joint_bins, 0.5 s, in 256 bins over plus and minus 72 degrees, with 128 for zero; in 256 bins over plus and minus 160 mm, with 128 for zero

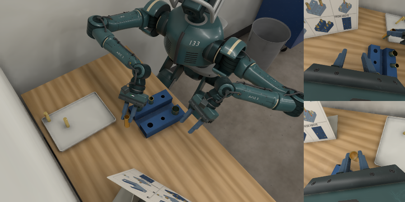R joints 104 19 -98 104 61 -72 -102, 528 21 118, 65 17 -74, 26 -96 2, 23. L joints 105 79 -82 135 82 -70 -141, 427 248 173, 63 -23 -74, -34 -94 0, 46. Torso joints 254. Base. Camera 959 443 1099, -47 -33 -82, -62 78 4

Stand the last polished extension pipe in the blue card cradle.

130 111 130 135 128 121 143 36 128 128 128 128 128 128 128 106 128 128 128 128
